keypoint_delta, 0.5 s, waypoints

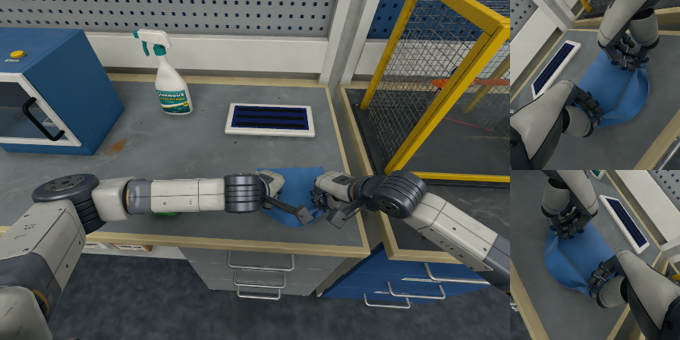R 167 500 283, -1 100 1, -46 -1 89, 0, tips 16 43 122, 21 56 124, 5 58 125, -12 54 122, -28 56 109. L 38 499 286, 0 100 1, -43 1 -91, 0, tips 16 -45 121, 22 -58 125, 4 -56 124, -12 -53 121, -28 -55 109. Camera 1337, 0 78 62, 100 0 0

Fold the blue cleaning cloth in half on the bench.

R500482504t501505498i500495498m500498499r500499500l500500500 L499483503t500495498i499507498m500501499r500500500l500500500
